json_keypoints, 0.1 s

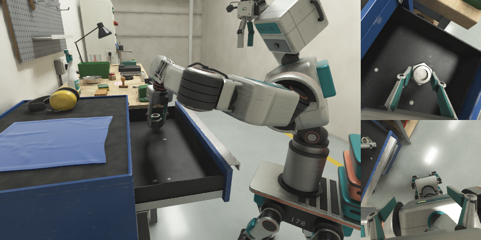R 360 44 1200, -6 0 -100, 0 -100 0, 144. L 643 344 880, 27 -15 -95, -47 -88 0, 55. Camera 80 1063 1248, 48 -80 -37, -85 -52 1
{"right": {"points": [367.5, 43.9, 1319.6, 360.2, 125.8, 1199.8, 360.1, -38.0, 1199.8]}, "left": {"points": [610.3, 361.4, 994.5, 625.5, 310.8, 880.4, 660.5, 376.8, 880.3]}}

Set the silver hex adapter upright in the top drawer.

{"right": {"points": [367.9, 43.7, 1319.3, 360.5, 125.7, 1199.5, 360.4, -38.2, 1199.5]}, "left": {"points": [610.9, 360.9, 993.4, 629.0, 315.4, 879.4, 658.5, 371.0, 879.3]}}
